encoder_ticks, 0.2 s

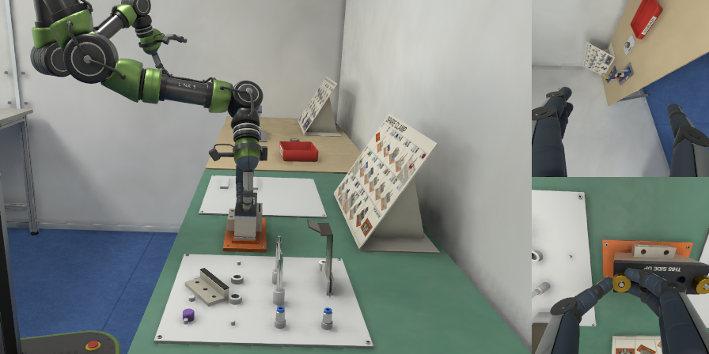R joints 5 17 64 -40 -85 -82, 551 -333 907, 1 1 -100, 14 99 1, 15, tips 0 -17 144, 12 14 146, -12 15 146. L joints 35 -4 130 0 -106 0, 468 490 1189, 71 50 -50, -41 -28 -87, 126, tips 0 75 145, 12 -74 147, -12 -74 147. Torso joints 825. Base. Camera 297 -1366 1282, 27 92 -28, 96 -27 4
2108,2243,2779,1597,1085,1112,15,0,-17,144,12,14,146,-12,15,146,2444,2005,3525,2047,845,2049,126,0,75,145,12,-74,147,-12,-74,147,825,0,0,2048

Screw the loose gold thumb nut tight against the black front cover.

2121,2340,2631,1680,901,1435,0,0,8,132,12,-1,139,-12,-5,138,2444,2006,3524,2047,845,2049,126,0,75,145,12,-74,147,-12,-74,147,825,0,0,2048
